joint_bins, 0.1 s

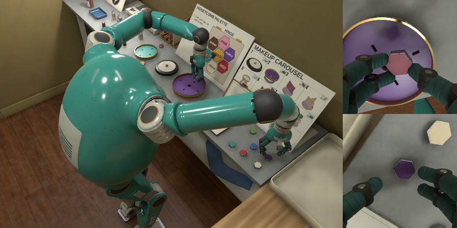R joints -46 141 29 93 126 -46 -118, 450 -418 844, -1 0 -100, -69 72 1, 42, tips 0 -30 145, 12 29 146, -12 29 146. L joints 93 47 -67 104 -95 93 -34, 460 81 895, 0 2 -100, -35 -94 -2, 17, tips 0 18 144, 12 -21 146, -12 -13 144. Torso joints 441. Base. Camera -300 -773 1850, 39 56 -73, 81 -58 -1

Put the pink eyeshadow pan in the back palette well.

128 128 128 128 128 128 128 85 128 128 128 128 128 128 128 128 128 132 112 126 117 126 129 141 4 128 128 128 128 128 128 128 128 128 128 128 128 128
